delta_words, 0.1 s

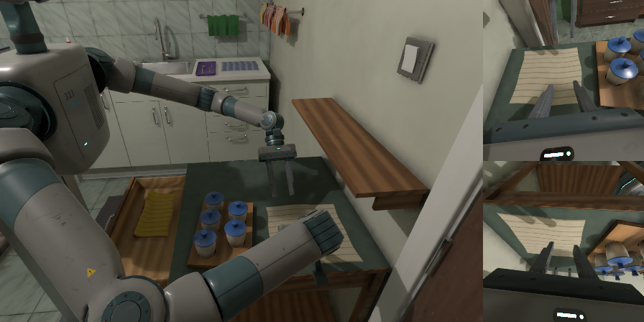R 146 592 504, 2 79 62, -100 0 4, 50. L 134 592 707, 12 72 -68, -99 0 -17, 50. Base. Camera 1437, -1 54 84, 100 2 0

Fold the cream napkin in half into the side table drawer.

R right 24 down 33 away 2 tipaway 0 L right 25 down 33 away 2 tipaway 0 B500500500
